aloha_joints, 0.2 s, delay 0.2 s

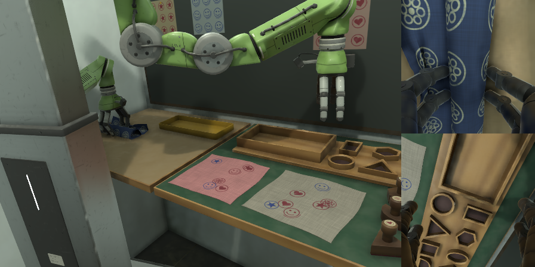R joints 70 1 64 47 121 146 48, 240 -639 147, 0 0 -100, 100 6 0, 126, tips 18 -74 147, 18 74 147, -18 74 147, -18 -74 147. L joints -10 -26 29 105 128 138 120, 349 146 16, 0 0 -100, -95 30 0, 46, tips 19 31 147, 18 -32 146, -18 -31 147, -18 31 147. Torso joints 718. Base. Camera -592 -600 398, 87 35 -35, 34 -94 -10
[-0.182, -0.454, 0.509, 1.828, 2.227, 2.411, 2.097, 0.37, 0.019, 0.031, 0.147, 0.018, -0.032, 0.146, -0.018, -0.031, 0.147, -0.018, 0.031, 0.147, 1.224, 0.021, 1.118, 0.815, 2.115, 2.551, 0.835, 1.00, 0.018, -0.074, 0.147, 0.018, 0.074, 0.147, -0.018, 0.074, 0.147, -0.018, -0.074, 0.147, 0.718, 0.000, 0.000, 0.000]

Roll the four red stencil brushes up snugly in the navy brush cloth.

[-0.183, -0.457, 0.523, 1.827, 2.213, 2.430, 2.084, 0.24, 0.019, 0.027, 0.147, 0.018, -0.027, 0.146, -0.018, -0.025, 0.147, -0.018, 0.025, 0.147, 1.223, 0.021, 1.118, 0.815, 2.114, 2.551, 0.835, 1.00, 0.018, -0.074, 0.147, 0.018, 0.074, 0.147, -0.018, 0.074, 0.147, -0.018, -0.074, 0.147, 0.718, 0.000, 0.000, 0.000]
